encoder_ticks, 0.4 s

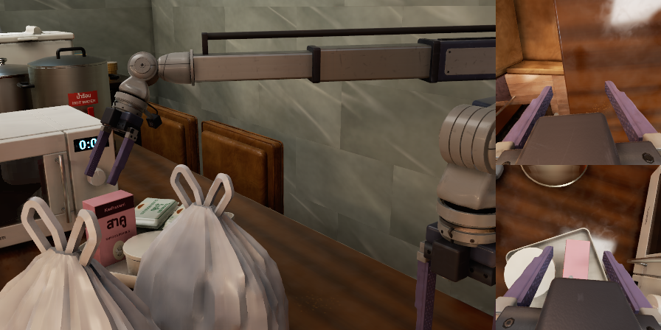R joints 30 233 233 22 -67 -46, 923 -581 197, 52 10 -85, 19 -98 0, 76. L joints 0 154 189 0 -90 0, 793 169 162, 0 0 -100, 0 -100 0, 80. Torso joints 671. Camera 1276 467 537, -54 -79 -29, -82 57 -2
2391,233,233,2301,1291,1527,76,2048,154,189,2048,1023,2048,80,671

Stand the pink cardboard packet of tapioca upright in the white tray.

2389,234,234,2295,1287,1531,76,2048,154,189,2048,1024,2048,80,681
